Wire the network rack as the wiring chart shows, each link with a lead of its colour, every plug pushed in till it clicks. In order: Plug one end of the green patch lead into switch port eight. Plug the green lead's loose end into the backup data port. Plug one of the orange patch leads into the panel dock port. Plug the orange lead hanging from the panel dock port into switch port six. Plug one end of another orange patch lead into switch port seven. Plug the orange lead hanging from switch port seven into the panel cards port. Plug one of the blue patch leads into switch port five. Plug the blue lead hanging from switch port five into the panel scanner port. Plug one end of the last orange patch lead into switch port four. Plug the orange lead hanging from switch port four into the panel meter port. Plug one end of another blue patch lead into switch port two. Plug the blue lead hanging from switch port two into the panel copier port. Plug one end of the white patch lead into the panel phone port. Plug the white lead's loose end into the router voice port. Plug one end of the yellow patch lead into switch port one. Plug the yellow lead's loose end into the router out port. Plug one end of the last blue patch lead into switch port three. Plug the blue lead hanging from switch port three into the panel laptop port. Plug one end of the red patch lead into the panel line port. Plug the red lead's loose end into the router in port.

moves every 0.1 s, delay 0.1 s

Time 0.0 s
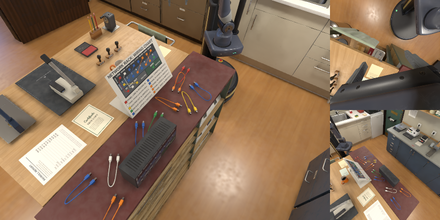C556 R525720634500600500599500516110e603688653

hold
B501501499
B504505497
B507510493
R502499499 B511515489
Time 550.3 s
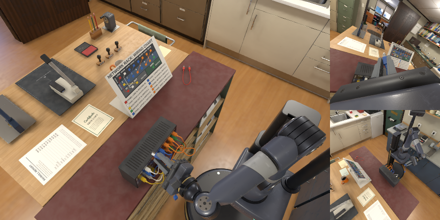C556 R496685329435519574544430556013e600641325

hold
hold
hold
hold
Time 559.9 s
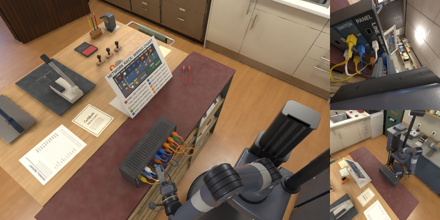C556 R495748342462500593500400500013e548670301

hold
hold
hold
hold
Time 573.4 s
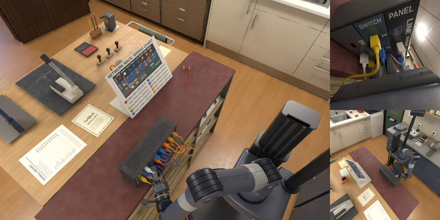C556 R488763348467500595500400500013e535684303

hold
hold
hold
hold
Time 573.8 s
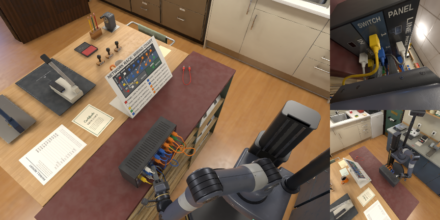C556 R489762349468500595500400500018e535684303

R502500500
R504500499
R504500499
R504500500
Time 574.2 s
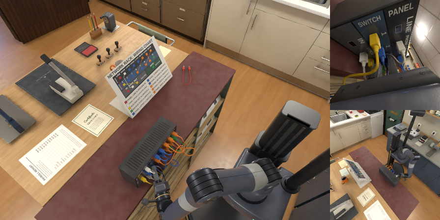C556 R489763348468500595500400500018e536684303

hold
hold
hold
R501499501500500500482
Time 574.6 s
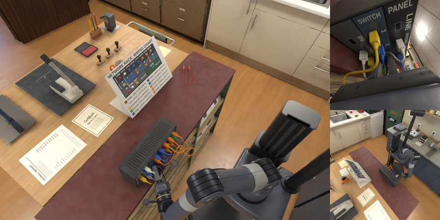C556 R490763348468500595500400500018e536683303

hold
hold
hold
hold
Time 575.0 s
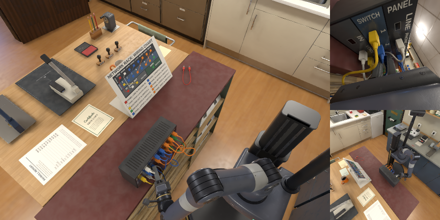C556 R490763349468500595500400500013e536683303

hold
hold
hold
R500500500
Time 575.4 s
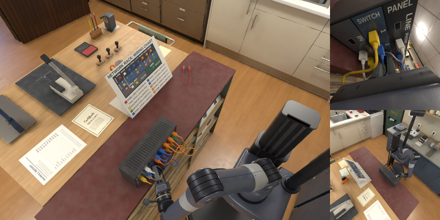C556 R490763349468500595500400500013e536683303

R499500501
hold
R498500502
R497500502
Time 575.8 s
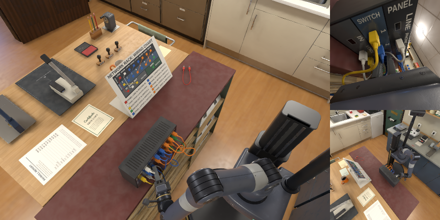C556 R490763349469499595500400499013e536684303

hold
R496500503
R495500503
R495500504
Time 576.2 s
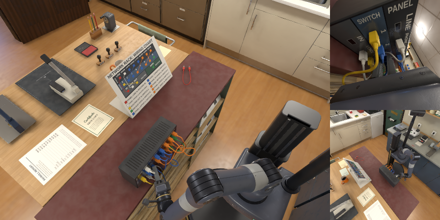C556 R490763348469499595500400499013e535684303

R494501505
hold
hold
hold
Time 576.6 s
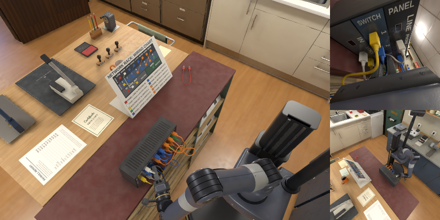C556 R490763349469499595500400499013e535684303

R497500503
R499500502
R500500501
R501500501
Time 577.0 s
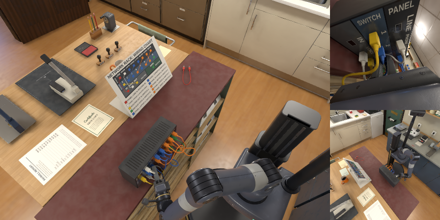C556 R490763349469499595500400499013e535684303

hold
hold
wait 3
R501500500
R502500500
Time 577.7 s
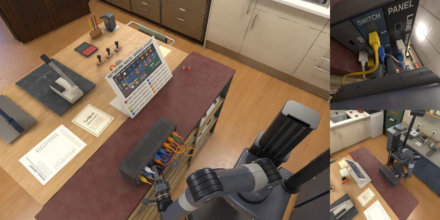C556 R490763349468499595500400499013e535684303

R502500499
R503500499
hold
hold
hold
hold
hold
R501499500500500500500
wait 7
R501499500500500500514
hold
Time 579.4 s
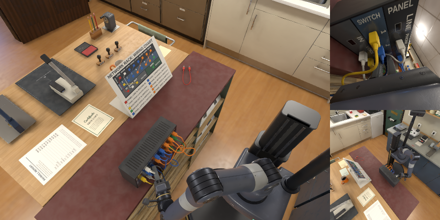C556 R490763349467499595500400499013e536683303

hold
hold
R500500501
hold
hold
